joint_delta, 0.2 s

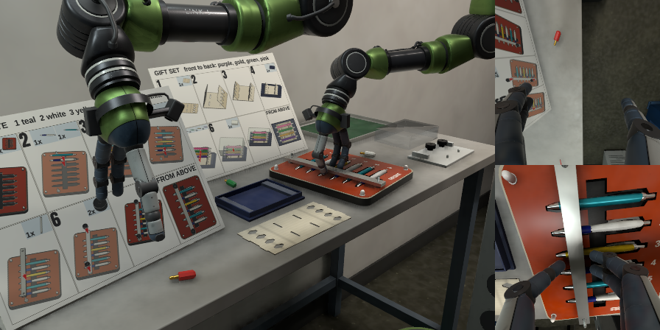R joints -61 6 80 24 -56 139, 276 210 44, -1 -4 -100, 7 -100 4, 36, tips 0 -27 145, 12 26 147, -12 25 147. L joints 80 38 56 -40 -95 -90, 120 828 187, 0 0 -100, -99 13 0, 126, tips 0 75 145, 12 -74 147, -12 -74 147. Torso joints 816. Base. Camera -395 1100 449, 69 -64 -34, -68 -73 -1

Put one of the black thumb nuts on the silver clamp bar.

R500500505499496502501t500500500i500500500m500500500 B500500500
